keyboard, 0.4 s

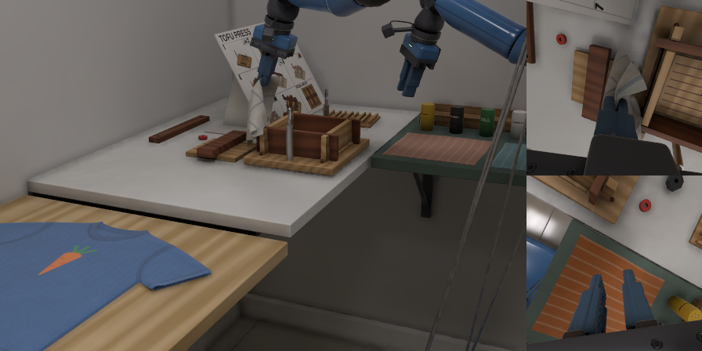R 337 354 1702, -22 96 20, -22 -25 94, 22. L -4 329 1715, -26 96 13, 86 30 -41, 2. Base. Camera 506, 0 32 95, 100 1 0

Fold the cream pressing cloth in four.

L> a6 r36 s7 i2 z2
